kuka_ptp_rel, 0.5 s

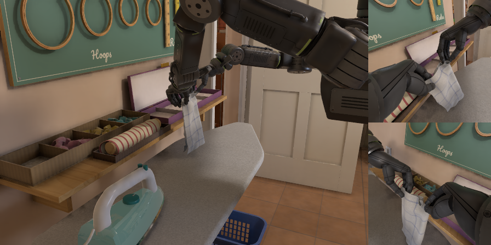R joints 65 48 -66 104 67 -45 42, 574 -93 1118, 3 46 -89, 93 32 20, 0, tips 14 38 102, 16 50 105, 3 49 105, -10 44 102, -24 45 92. L joints 120 18 -145 99 138 9 18, 567 -11 1101, -3 -48 -88, -89 41 -20, 0, tips 13 -37 102, 17 -49 106, 3 -48 105, -11 -42 102, -23 -45 92. Torso joints 835. Base. Camera 37 911 1366, 48 -82 -30, -87 -50 0

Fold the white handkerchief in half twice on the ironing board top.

R: PTP_REL {A1 1.33, A2 -0.45, A3 -0.04, A4 -1.90, A5 1.92, A6 -1.05, A7 -3.24}
L: PTP_REL {A1 1.24, A2 -0.16, A3 1.76, A4 -1.45, A5 20.57, A6 -2.43, A7 -19.10}
SET_torso({t1 -1.5})
